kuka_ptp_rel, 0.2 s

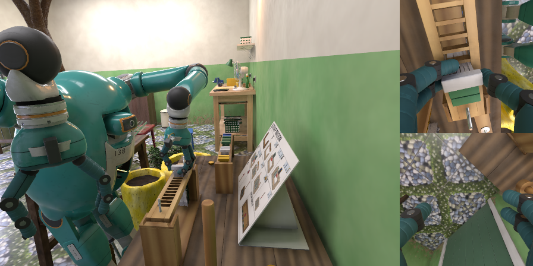R joints 81 123 -64 121 113 -84 -28, 310 -462 294, 0 0 -100, 68 74 0, 84, tips 0 -51 145, 12 50 147, -12 50 147. L joints 110 29 -84 101 -77 80 -95, 351 -50 183, -13 3 -99, -98 14 14, 27, tips 0 22 145, 12 -16 144, -12 -27 147. Torso joints 455. Base. Camera 589 -726 504, -21 94 -28, 98 20 -6

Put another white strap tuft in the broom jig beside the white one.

R: GRIP(84.1)
L: GRIP(29.5)
L: SET_thumb({thumb_x 0.0, thumb_y 4.7, thumb_z 0.5})
L: SET_index({index_x 0.0, index_y -1.6, index_z 0.1})
L: SET_middle({middle_x 0.0, middle_y -6.2, middle_z 0.4})
